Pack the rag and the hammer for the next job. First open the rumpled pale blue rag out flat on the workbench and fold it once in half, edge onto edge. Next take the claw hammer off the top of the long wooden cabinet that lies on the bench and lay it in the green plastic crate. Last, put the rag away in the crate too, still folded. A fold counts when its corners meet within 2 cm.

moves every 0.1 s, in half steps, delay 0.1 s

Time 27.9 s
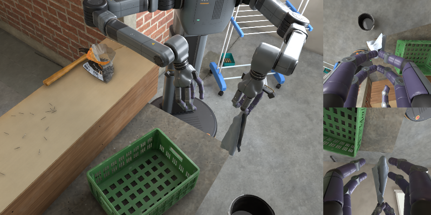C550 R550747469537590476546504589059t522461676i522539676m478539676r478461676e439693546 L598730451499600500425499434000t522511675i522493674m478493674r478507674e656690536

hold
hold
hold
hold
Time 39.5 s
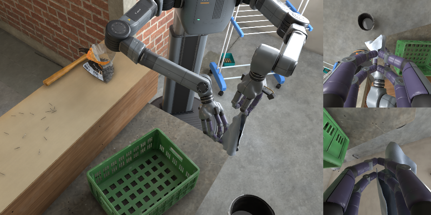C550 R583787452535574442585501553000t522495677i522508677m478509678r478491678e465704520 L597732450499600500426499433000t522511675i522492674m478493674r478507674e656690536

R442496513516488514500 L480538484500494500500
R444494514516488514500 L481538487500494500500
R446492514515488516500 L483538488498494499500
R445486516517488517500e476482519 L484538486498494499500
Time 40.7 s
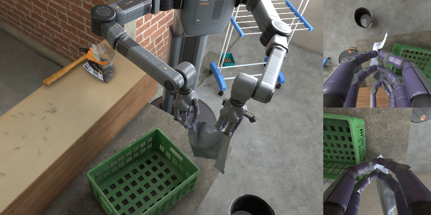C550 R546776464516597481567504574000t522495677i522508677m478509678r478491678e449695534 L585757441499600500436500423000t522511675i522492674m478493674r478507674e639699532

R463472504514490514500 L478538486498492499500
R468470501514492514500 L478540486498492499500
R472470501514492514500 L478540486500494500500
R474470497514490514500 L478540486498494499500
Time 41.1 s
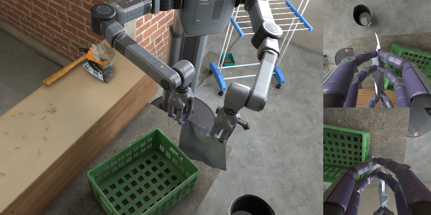C550 R537769465506600493561501579000t522495677i522508677m478509678r478491678e450693533 L579767437499600501440500420000t522511675i522492674m478493674r478507674e626702531

R475474498512492513500 L479536486498494499500
R485484499507496509500 L489522490
R496494501503498503500
L502500501
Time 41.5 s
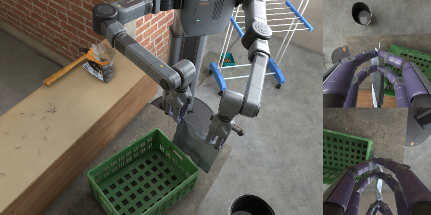C550 R533766465500600500558500582000t522495677i522508677m478509678r478491678e451692531 L576772435500600501442500418000t522511675i522492674m478493674r478507674e619703532

hold
hold
L500500500500498500500
hold
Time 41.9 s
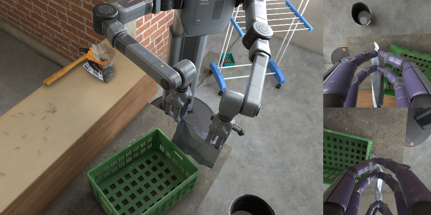C550 R534766465500600500557500582000t522495677i522508677m478509678r478491678e452692531 L576772435500600500443500418000t522511675i522492674m478493674r478507674e619703532

hold
hold
hold
hold
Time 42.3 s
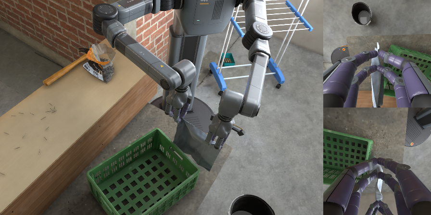C550 R534766465500600500557500582000t522495677i522508677m478509678r478491678e452692531 L576772435500600500443500418000t522511675i522492674m478493674r478507674e619703532

hold
hold
hold
hold
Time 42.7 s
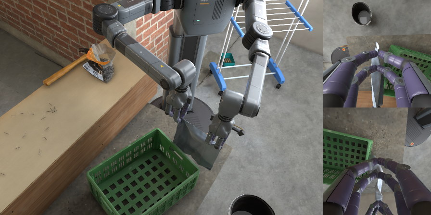C550 R534766465500600500557500582000t522495677i522508677m478509678r478491678e452692531 L576772435500600500443500418000t522511675i522492674m478493674r478507674e619703532

hold
hold
R495508496 L496506494495500502500
R490518492 L493514489492500505500
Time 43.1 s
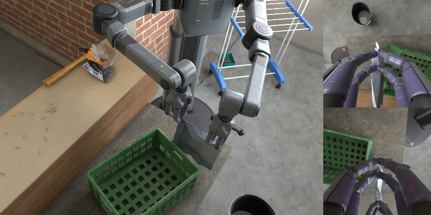C550 R534766465500600500557500582000t522495677i522508677m478509678r478491678e452692531 L576772435500600500443499418000t522511675i522492674m478493674r478507674e619703532

R488522491e500498500 L492518487491500507500
R488522491 L492516487490500509500
R490520492 L491516488489500507500
R489522494500498500500 L493516489489498507500
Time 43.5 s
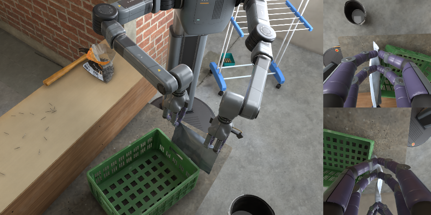C550 R531771462500600500557500582000t522495677i522508677m478509678r478491678e451692531 L574777431494599492443490418000t522511675i522492674m478493674r478507674e625706532

R490520492 L493514489489498507500
R493522495 L496520494491500507500
R505534510 L505534508
R518548528 L517544523500500500500
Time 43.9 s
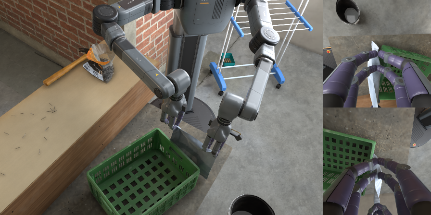C550 R530777462500600500557500582000t522495677i522508677m478509678r478491678e451694531 L573782431490598486444482419000t522511675i522492674m478493674r478507674e632710533

R526558541 L525552537503500497500
R530560547 L529556544505500498500
R533562550 L532558548508500496500
R533560550 L531558545508500496500
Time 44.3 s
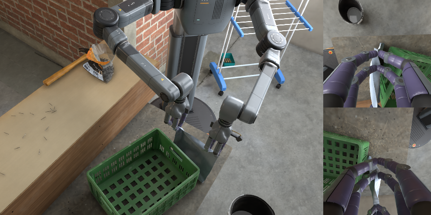C550 R536790472500600500557500582000t522495677i522508677m478509678r478491678e452698530 L579794440492599489444486418000t522511675i522492674m478493674r478507674e642717535

R531560549 L531560545508500496500
R531562549e513512488 L532560546508500496500e534534519
R533562550500500500500 L530560547508500496500
R532562548 L530558547508500496500
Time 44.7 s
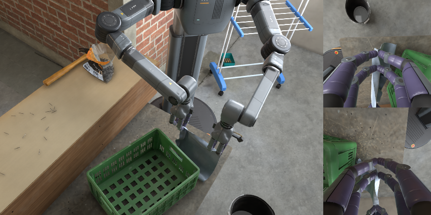C550 R543804482500600500557500582000t522495677i522508677m478509678r478491678e455701527 L586807450495600494444492418000t522511675i522492674m478493674r478507674e650723539

R532562548 L532558546506500496500
R534560548 L532558546503500497500
R533560550 L530556547505500498500
R531560549 L530556547505500498500
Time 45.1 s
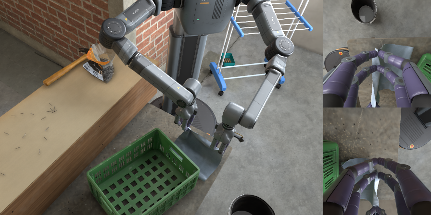C550 R550818493500600500557500582000t522495677i522508677m478509678r478491678e460706524 L593820460498600497444496417000t522511675i522492674m478493674r478507674e658729543

R531560549 L531556545505500498500
R532556548e532522482 L530556547
R527548542e531518484 L526546541503500499500
R523538536 L523536536503500499500
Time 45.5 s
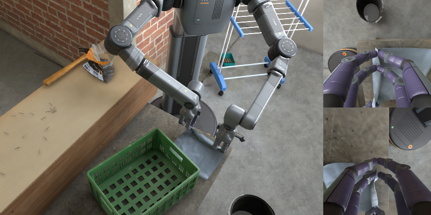C550 R556829502500600500557500582000t522495677i522508677m478509678r478491678e465711521 L599830468499600499444499417000t522511675i522492674m478493674r478507674e663732547

R519526530 L520524528
R513518524 L515518524
R507510515 L510510514
R502504505
